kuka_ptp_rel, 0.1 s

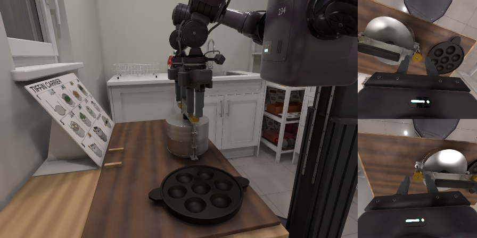R joints 115 28 -112 113 -72 16 152, 423 -88 953, 0 0 -100, -36 93 1, 41. L joints 135 20 -131 123 -50 23 -150, 385 86 956, 0 0 -100, -41 91 0, 41. Torso joints 705. Base. Camera 428 645 1115, 1 -95 -31, -100 0 -2

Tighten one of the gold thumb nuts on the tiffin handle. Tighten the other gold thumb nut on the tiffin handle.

R: PTP_REL {A1 2.51, A2 0.74, A3 -0.43, A4 0.27, A5 -0.26, A6 2.24, A7 -2.17}
L: PTP_REL {A1 2.02, A2 1.47, A3 0.47, A4 0.54, A5 -1.11, A6 2.02, A7 0.64}
